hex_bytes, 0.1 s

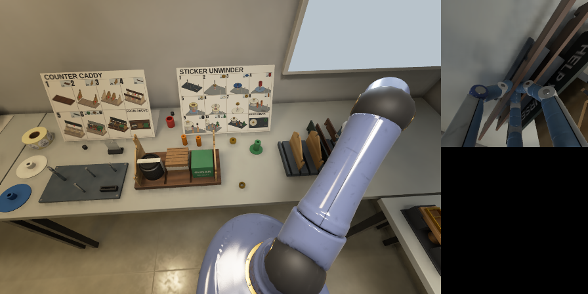R 507 667 502, 5 100 0, -100 5 -6, 2, tips 0 -12 146, 6 5 144, -5 5 146. Base. Camera 742, 0 80 60, 100 0 0

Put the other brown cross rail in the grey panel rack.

800800800800800800FA2800800800800800800800800800800800800
